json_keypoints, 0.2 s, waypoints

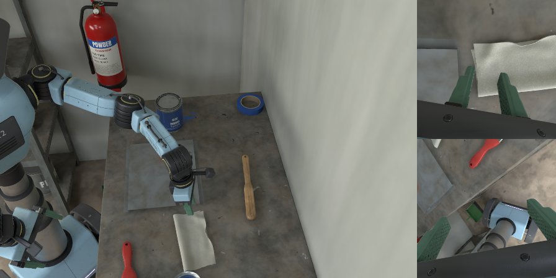R 521 -120 245, 0 46 -89, 34 -84 -43, 110. L 644 271 63, 15 4 -99, 55 -83 5, 34. Camera 1180 -278 1158, -45 53 -72, 78 63 -1
{"right": {"points": [521.1, -174.5, 351.4, 498.5, -65.5, 272.5, 542.9, -174.2, 216.7]}, "left": {"points": [625.1, 265.9, 181.1, 658.5, 248.2, 64.1, 628.8, 292.9, 61.2]}}

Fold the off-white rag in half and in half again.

{"right": {"points": [521.3, -174.6, 351.3, 498.7, -65.6, 272.4, 543.1, -174.2, 216.6]}, "left": {"points": [625.3, 271.1, 179.1, 655.9, 252.4, 61.5, 619.4, 291.7, 58.0]}}
